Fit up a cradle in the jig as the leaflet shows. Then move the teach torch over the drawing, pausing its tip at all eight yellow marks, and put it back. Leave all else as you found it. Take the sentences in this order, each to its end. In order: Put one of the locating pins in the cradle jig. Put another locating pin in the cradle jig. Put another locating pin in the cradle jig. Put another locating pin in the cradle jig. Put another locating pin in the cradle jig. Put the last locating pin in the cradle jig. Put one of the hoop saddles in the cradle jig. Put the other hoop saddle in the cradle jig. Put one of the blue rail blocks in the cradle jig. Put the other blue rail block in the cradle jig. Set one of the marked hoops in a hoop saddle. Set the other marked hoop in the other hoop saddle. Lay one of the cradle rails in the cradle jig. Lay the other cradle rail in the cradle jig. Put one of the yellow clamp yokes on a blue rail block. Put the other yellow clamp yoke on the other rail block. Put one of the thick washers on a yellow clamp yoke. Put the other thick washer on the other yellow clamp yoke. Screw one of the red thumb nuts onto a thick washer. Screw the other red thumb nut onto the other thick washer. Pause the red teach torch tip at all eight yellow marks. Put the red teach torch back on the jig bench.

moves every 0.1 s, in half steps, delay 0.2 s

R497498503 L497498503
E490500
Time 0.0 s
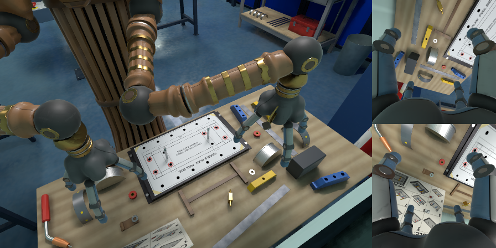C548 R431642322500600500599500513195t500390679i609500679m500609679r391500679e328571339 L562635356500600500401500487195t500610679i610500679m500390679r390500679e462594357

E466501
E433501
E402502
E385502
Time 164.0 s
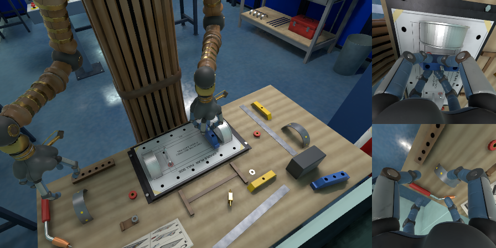C548 R372666337500600500532500405095t500443679i557500678m501558678r443500679e372603440 L513683407502600500598498480027t500524676i523505676m497477676r480492675e529605509

L501510498
L501508498
L501508498
L500508500
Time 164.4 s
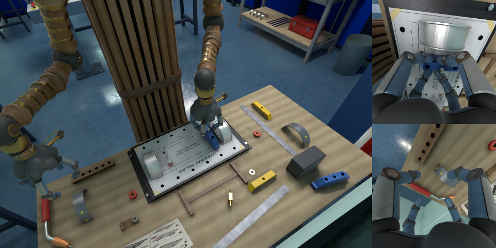C548 R372666337500600500532500405095t500443679i557500678m500558678r443500679e372603440 L513685407502600500598498480027t500524676i523505677m497477676r480492675e529605509

L500508500
L500506500
L502498501500500500500t499486492i479486487m508521487r522517486
L500498500
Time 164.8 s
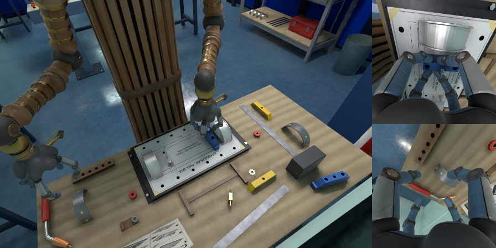C548 R372666337500600500532500405095t500443679i557500678m501558678r443500679e372603440 L513686407502600499598497481027t500524676i523505677m497477676r480492675e529605509

L500498500
hold
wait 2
L501500498502500501500t499488494i482490489m504517490r519512489
Lt500495498i493496497m503507497r507504497
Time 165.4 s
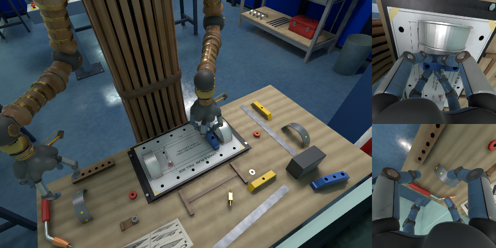C548 R372666337500600500532500405095t500443679i557500678m501558678r443500679e372603440 L513686407503600499598497481027t500524676i523505677m497478676r480492675e529605509

Lt500501500i501500500m500499500r499500500
L500500500502502501500t500501500i501500500r499501500
Lt500502500i502499500m500499500r498501500
Lt500502500i502499500m501498500r498502500
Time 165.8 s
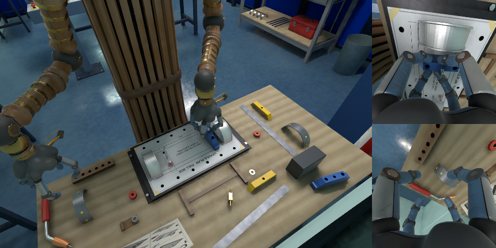C548 R372666337500600500532500405095t500443679i557500678m501558678r443500679e372603440 L513686407502600499598497480031t500526676i525506677m496476677r478490675e528605509

L500500500t500505500i507498500m501494500r493503501
Lt500511501i512496501m503489501r486505502
Lt500511502i513494502r487506503
Lt500505501i507496501m502493501r492505502
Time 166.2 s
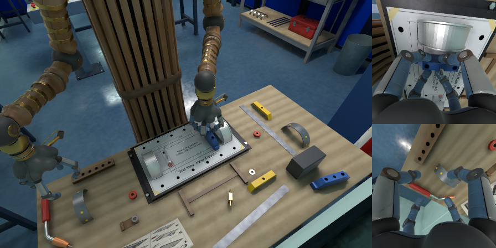C548 R372666337500600500532500405095t500443679i557500678m501558678r443500679e372603440 L513686406502600500598498480043t500533677i531504677m497470677r471494676e528605508

L501498503t500500501i502498501m501497501
L501480503m501498501r499502501
L501460503r499501501
L501444503
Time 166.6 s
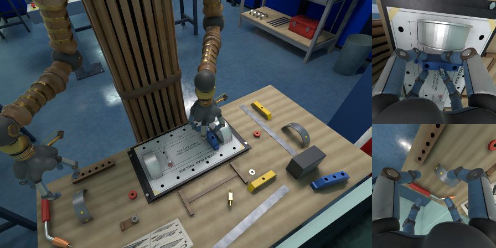C548 R372666337500600500532500405095t500443679i557500678m501558678r443500679e372603440 L513685406502600500598498480055t500538679i538500679m499463678r463499678e528605508

L501436503
L501436503
L501442503
L502464501
